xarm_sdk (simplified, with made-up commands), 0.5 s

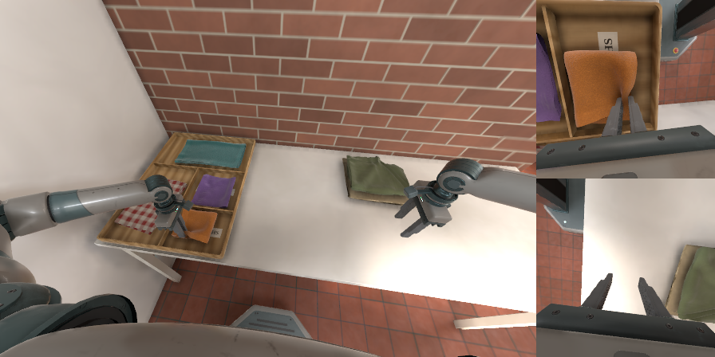R 497 -408 961, 0 0 -100, 100 0 0, 60. L 416 401 832, -11 -1 -99, -99 -10 11, 13. Base. Head 8 50. Camera 130 10 1577, 64 9 -77, 14 -99 0
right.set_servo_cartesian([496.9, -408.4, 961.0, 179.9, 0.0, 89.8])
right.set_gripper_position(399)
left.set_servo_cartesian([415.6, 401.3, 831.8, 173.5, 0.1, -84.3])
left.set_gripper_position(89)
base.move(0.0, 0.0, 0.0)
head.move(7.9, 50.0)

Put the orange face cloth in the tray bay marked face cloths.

right.set_servo_cartesian([497.0, -408.3, 961.0, 180.0, 0.0, 89.8])
left.set_servo_cartesian([417.8, 402.6, 835.3, 175.4, 0.2, -85.0])
left.set_gripper_position(45)
base.move(0.1, 0.0, 0.0)
